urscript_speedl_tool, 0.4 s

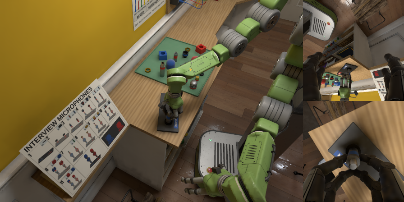R 106 876 666, 0 100 -1, -64 0 77, 19, tips 18 -17 146, 18 17 146, -18 4 146, -18 -6 146. L 193 765 295, -18 87 47, -94 0 -35, 126, tips 18 74 147, 18 -74 147, -18 -74 147, -18 74 147. Base. Camera 946, 0 76 65, 100 0 0

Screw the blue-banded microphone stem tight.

speedl(in_tool([0.001, -0.014, 0.006, 0.00, 0.00, 0.73]), a=5) # right
rq_move(247) # right
set_thumb([0.000, 0.000, 0.000]) # right
set_index([0.000, 0.000, 0.000]) # right
set_middle([0.000, 0.000, 0.000]) # right
set_ring([0.000, 0.000, 0.000]) # right
speedl(in_tool([0.000, 0.000, 0.000, 0.00, 0.00, 0.00]), a=5) # left
rq_move(0) # left
set_thumb([0.000, 0.000, 0.000]) # left
set_index([0.000, 0.000, 0.000]) # left
set_middle([0.000, 0.000, 0.000]) # left
set_ring([0.000, 0.000, 0.000]) # left
set_base([0.000, 0.000, 0.000])
